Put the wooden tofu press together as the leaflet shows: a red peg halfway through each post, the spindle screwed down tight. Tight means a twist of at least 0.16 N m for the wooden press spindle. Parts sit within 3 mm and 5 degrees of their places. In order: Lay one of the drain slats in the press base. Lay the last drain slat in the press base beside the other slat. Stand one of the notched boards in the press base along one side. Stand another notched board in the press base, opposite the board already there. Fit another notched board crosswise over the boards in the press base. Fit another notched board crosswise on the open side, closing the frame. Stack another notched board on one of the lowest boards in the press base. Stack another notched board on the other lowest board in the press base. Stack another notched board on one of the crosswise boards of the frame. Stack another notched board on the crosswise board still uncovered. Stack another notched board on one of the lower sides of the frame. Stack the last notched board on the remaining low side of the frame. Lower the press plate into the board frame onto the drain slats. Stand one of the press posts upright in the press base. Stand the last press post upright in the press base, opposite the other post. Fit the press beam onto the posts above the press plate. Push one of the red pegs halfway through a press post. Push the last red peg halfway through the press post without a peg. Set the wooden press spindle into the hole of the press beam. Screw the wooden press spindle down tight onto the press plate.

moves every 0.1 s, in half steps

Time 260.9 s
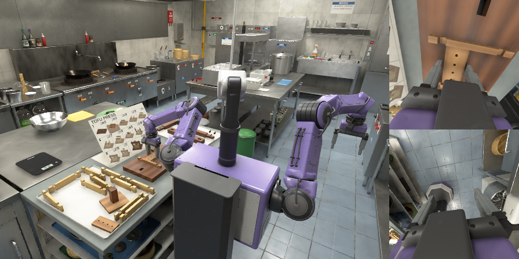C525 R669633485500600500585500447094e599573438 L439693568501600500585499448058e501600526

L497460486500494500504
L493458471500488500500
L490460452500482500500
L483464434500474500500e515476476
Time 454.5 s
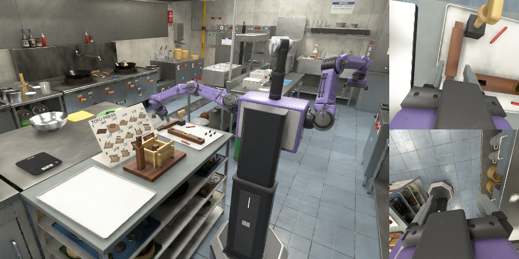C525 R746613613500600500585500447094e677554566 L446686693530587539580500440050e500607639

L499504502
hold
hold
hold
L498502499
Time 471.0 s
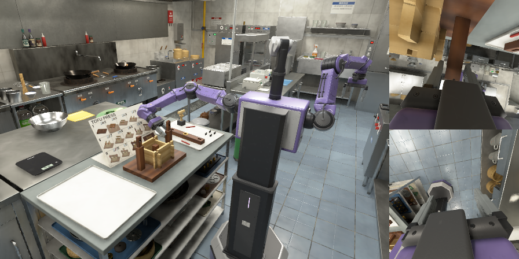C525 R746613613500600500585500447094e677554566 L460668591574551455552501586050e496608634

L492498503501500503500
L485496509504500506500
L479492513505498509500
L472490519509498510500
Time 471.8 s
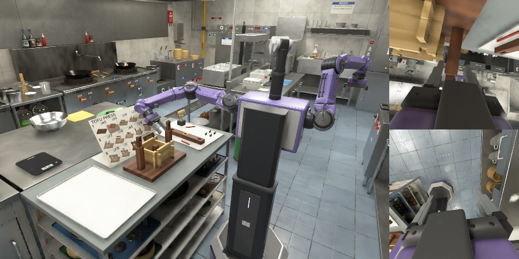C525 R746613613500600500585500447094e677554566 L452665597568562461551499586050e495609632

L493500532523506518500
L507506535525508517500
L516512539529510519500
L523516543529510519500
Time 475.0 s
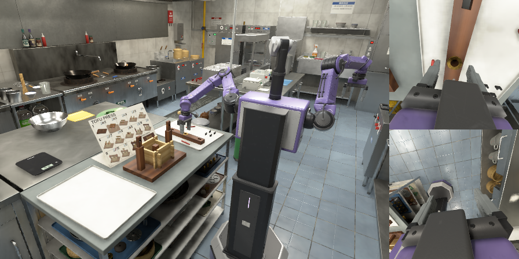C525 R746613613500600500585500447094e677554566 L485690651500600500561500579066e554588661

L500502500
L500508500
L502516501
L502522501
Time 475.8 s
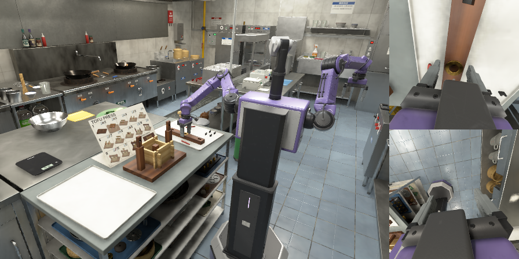C525 R746613613500600500585500447094e677554566 L485697651500600500561500579066e551590662

L502522501
L499516502
hold
hold
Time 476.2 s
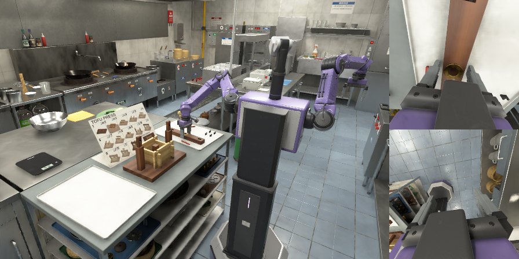C525 R746613613500600500585500447094e677554566 L485700652500600500561500579066e550592662

hold
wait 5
L500500500500500500460
L500500500500500500460
L500500500500500500460
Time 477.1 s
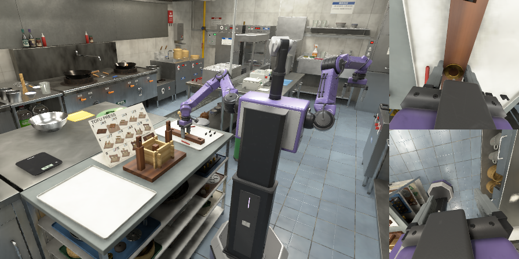C525 R746613613500600500585500447094e677554566 L485700652499600500561500579048e550592662

L502500501500500500490
L502500501500500500490
L500500500500500500490
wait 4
R500496500 L501496498
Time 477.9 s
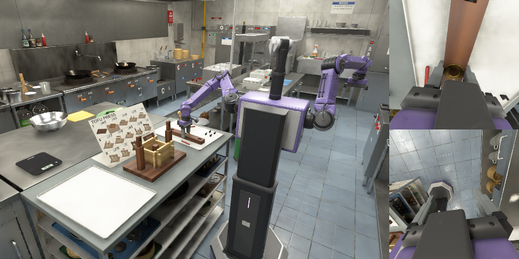C525 R746613613500600500585500447094e677554566 L485700652500600500561500579048e550592662

R500484500e500484500 L501484498e504490502
R500468500e500466500 L500466500e504472502
R501450498e500450500 L500448500e504454502
R502440496e501446498 L500436500e503442499
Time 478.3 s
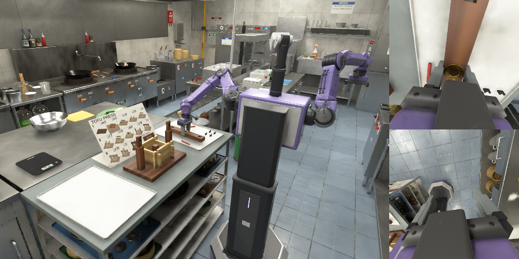C525 R746608614500600500585500447094e677549566 L485695652499600500561500579048e551588663

R501436498e501446498 L501434498e505440498
R501444498e501448498 L501440498e503444499
R500448500e500450500 L500446500e500448500
R500454500e500450500 L500450500e498450499
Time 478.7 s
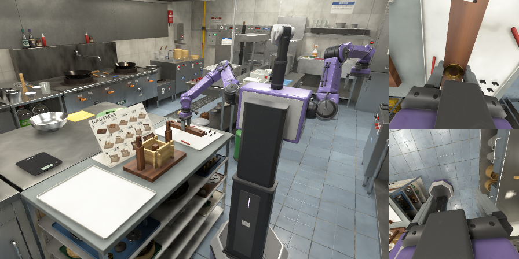C525 R746596613500600500585500447094e677540566 L485684652500600500561500579048e551578662

R500464500e498452504 L500460500e495456502
R501480498e498468504 Le495474502
hold
hold
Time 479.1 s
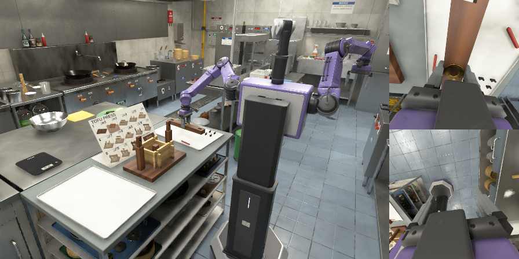C525 R746593613500600500585500447094e677534566 L485680651500600500561500579048e550572663

hold
hold
hold
L500492496500502500500
L499486493500504500500
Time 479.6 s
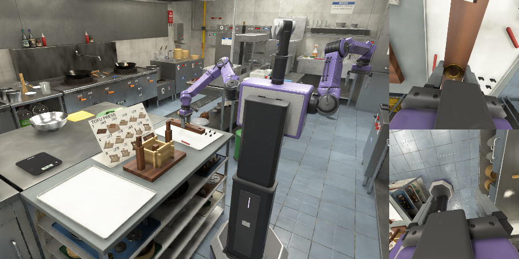C525 R746593613500600500585500447094e677534566 L485680651500600500561500579048e550572663

L497476488500506500500
L495464481500510500500
L492450473500514500500
L491440466500518500500e510476491
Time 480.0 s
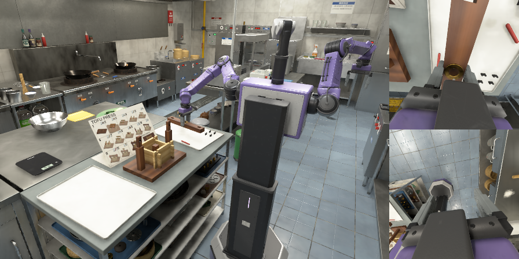C525 R746593614500600500585500447094e677534566 L485676649500600500564500576048e551569662

L487426460500522500500e513474490
L486416452500524500500e512472488
L484408450500526500500e510468487
L485408448500528500500e506470485
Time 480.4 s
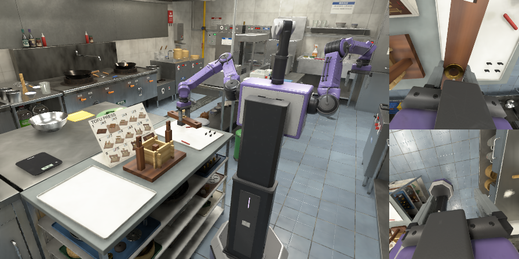C525 R746593613500600500585500447094e677534566 L482661641500600500576500565048e553564660

L482416445500530500500e499474487
L479424441500530500500
R500500500 L479434437500532500500
L477440436500534500500
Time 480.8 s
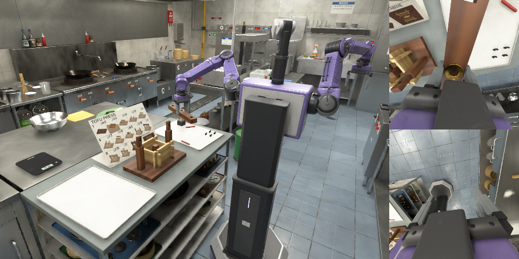C525 R746593613500600500585500447094e677534566 L479647631500600501587500550048e552560657

L474448433498536499500
L471454431498536499500e459496493
L469462430500536500500
L466466431499536502500
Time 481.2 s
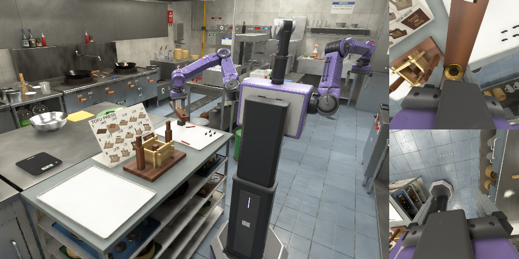C525 R746593613500600500585500447094e677534566 L475639621500600500595500532048e545558655

L465472429499538502500
L464476426499538502500e439502485
L463480423500538500500e434506482
L462482421500536500500
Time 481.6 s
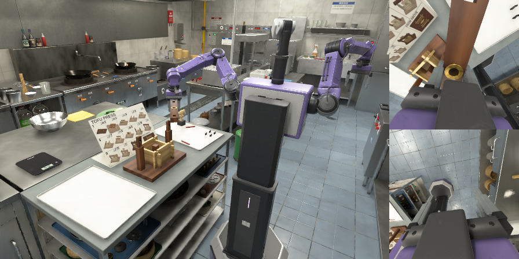C525 R746593613500600500585500447094e677534566 L468634606500600501600500505048e534558652

L459486417500536500500
L458490415499536502500
L456496414499536502500e424520465
L454500415497534501500e422528463
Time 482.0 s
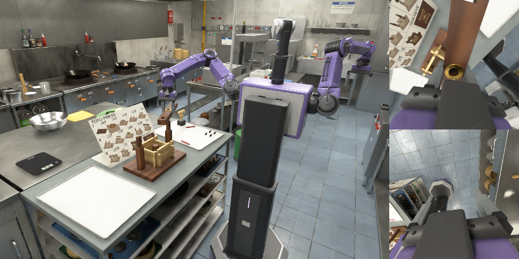C525 R746593613500600500585500447094e677534566 L461632592500600501598500483048e521559646

L453504417497534501500e423532461
L453504421499532502500e427536458
L455508427499530502500e429552463
L459510433499528502500e434568467
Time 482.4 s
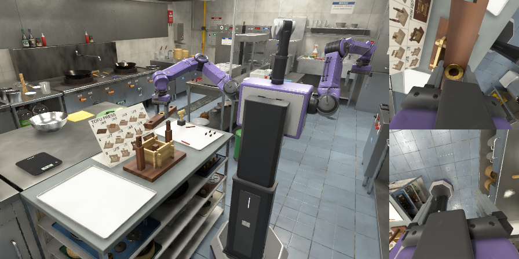C525 R746593613500600500585500447094e677534566 L453634577501600501593500463048e507566639

L465512439499524502500e440576472
L468512447499520502500e449572472
L474510459499514502500e461562475
L479510467499510502500e471550477
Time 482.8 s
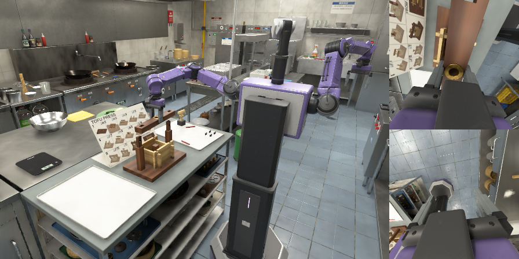C525 R746593613500600500585500447094e677534566 L447636568500600500587500451048e498578634

L486510477500508500500e479540482
L492508483500506500500e484530487
L495504487e491522492
L498504490e494516493
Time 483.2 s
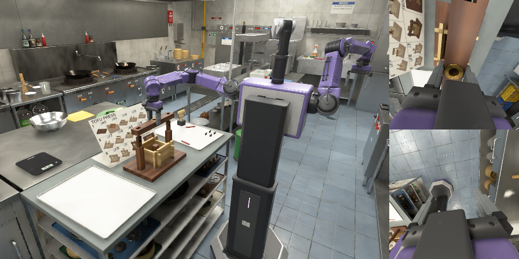C525 R746593613500600500585500447094e677533566 L445638564500600500585500447048e495584631

Le497512497
L501498498
hold
hold
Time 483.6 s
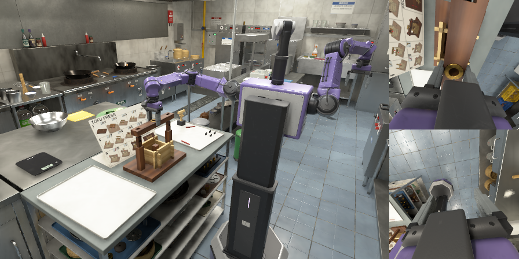C525 R746593613500600500585500447094e677534566 L445638564500600500585500447048e494586630

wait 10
L502498501500502500500
L502500501
L502502501
L500504500e499508502
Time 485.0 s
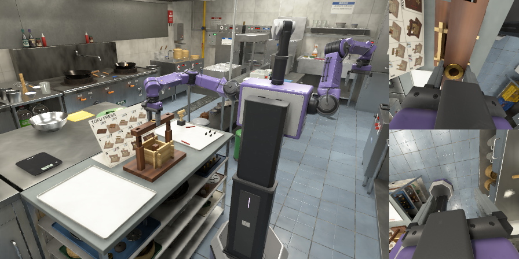C525 R746593613500600500585500447094e677534566 L445639564500600500585500447048e494586631

L500506500e499510502
L501508498e499510502
L502510501e501506503
L502508501e501506503
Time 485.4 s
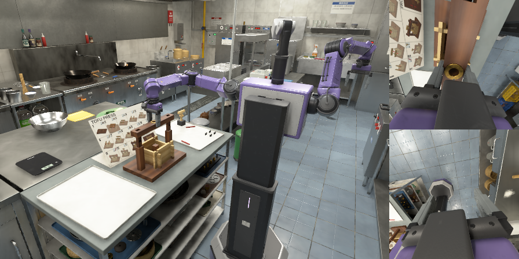C525 R746593613500600500585500447094e677534566 L445641564500600500585500447048e494587631

L502508501e501506503
L502506501e501504503
L503508499e499504502
L501508498e500506500
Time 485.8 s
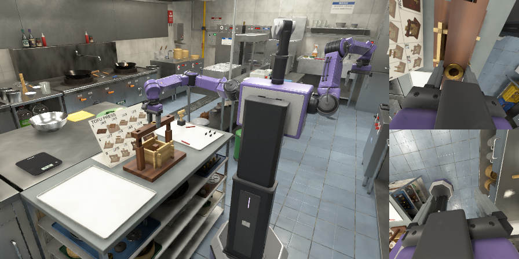C525 R746593613500600500585500447094e677534566 L445642564500600500585500447048e494588631

L501508498e500506500
L500508500e500506500
L500506500e501504503
L502506501e501504503
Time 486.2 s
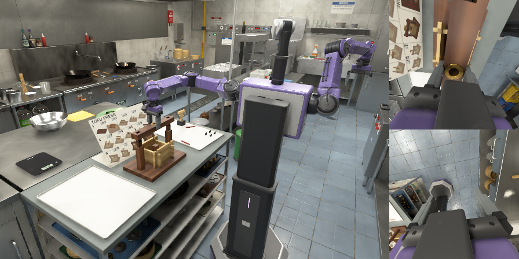C525 R746593613500600500585500447094e677534566 L445644564500600500585500447048e494589631

Le501504503
L502502501
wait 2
L501498498
hold
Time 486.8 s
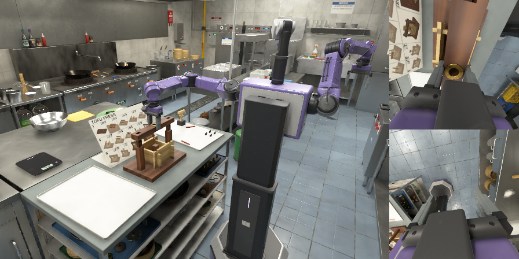C525 R746593613500600500585500447094e677534566 L445645564500600500585500447048e494590631

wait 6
L500500500
L500502500
L500508500
L500512500
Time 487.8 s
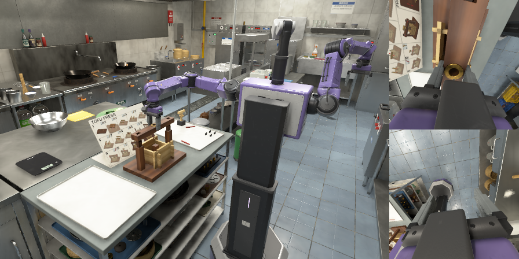C525 R746593613500600500585500447094e677534566 L445645564500600500585500447048e494590631

L500516500
L500520500
L500522500
L500522500
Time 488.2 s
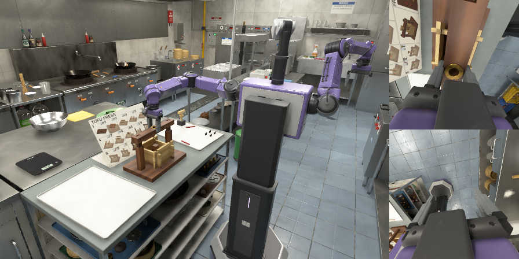C525 R746593613500600500585500447094e677534566 L445649564500600500585500447048e494590631

L500522500
L502524501
L502522501
L500520500
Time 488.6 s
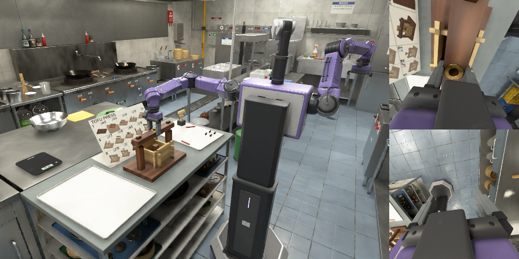C525 R746593613500600500585500447094e677534566 L445653564500600500585500447048e494591631

L500516500
L500514500
L500512500
L500510500
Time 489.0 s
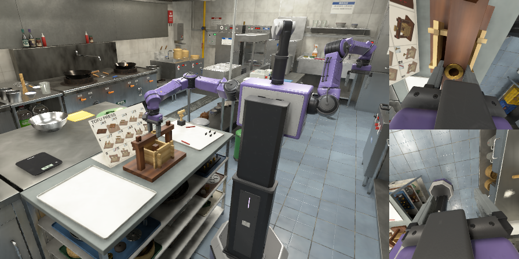C525 R746593613500600500585500447094e677534566 L444657564500600500585500447048e494591630

L500508500
L500506500
L502506501
hold
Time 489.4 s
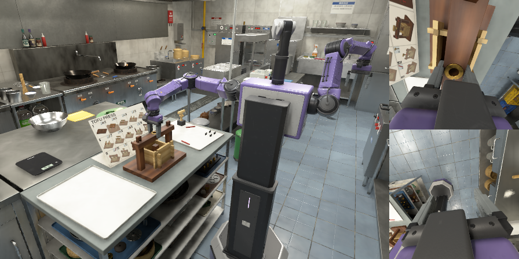C525 R747593613500600500585500447094e677534566 L445657564500600500585500447048e493592630

hold
L500506500
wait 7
L500502500
L500498500
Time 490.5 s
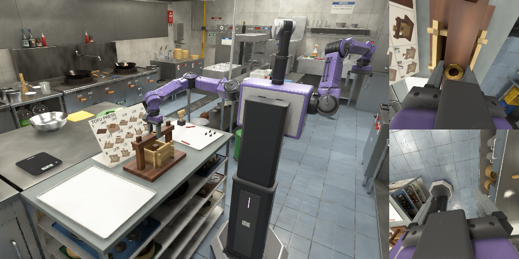C525 R747593613500600500585500447094e677534566 L445657564500600500585500447048e494592630

hold
hold
hold
hold
L500500500500500500518
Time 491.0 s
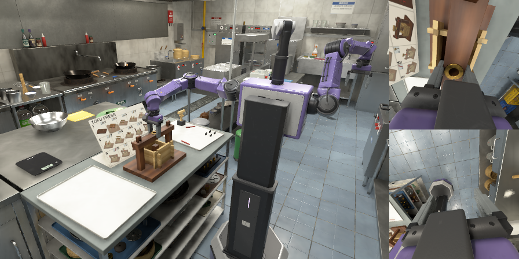C525 R746593613500600500585500447094e677534566 L445657564500600500585500447048e494592630

hold
hold
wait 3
L502496501
L502492501
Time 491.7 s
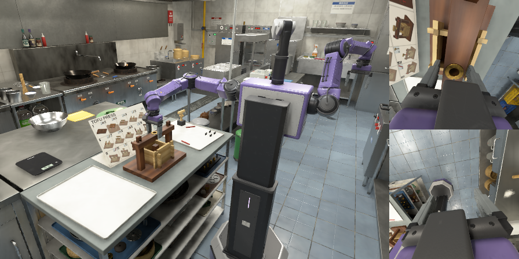C525 R746593613500600500585500447094e677534566 L445657564500600500585500447066e494591630

L500484500
L500476500
L503466503
L507460505500496500474
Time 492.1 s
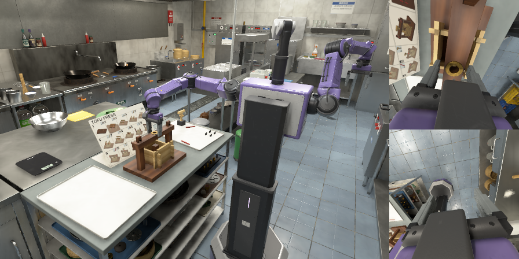C525 R746593613500600500585500447094e677534566 L445654564500600500585500447066e494591631

L518456510500492500500
L528456512500486500500
L543462516500480500500
L554468521500474500500
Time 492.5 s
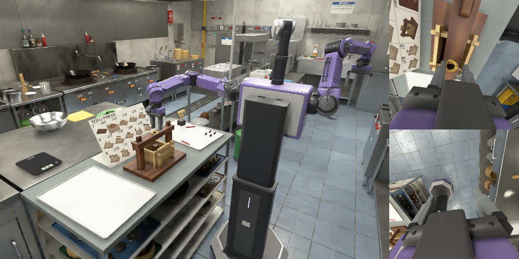C525 R746593613500600500585500447094e677534566 L449646566500600500588500453040e497587634

L564474528500468500500
L572478531500464500500
L576486537501460498500
L573492542501460498477
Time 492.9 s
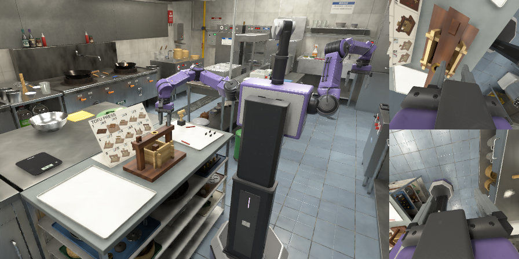C525 R746593613500600500585500447094e676534566 L461642571499600500596501473040e504581643

L569504551501460498500
L565514561501460498500
L563526571501458498500e578478551
L559534580501458498500
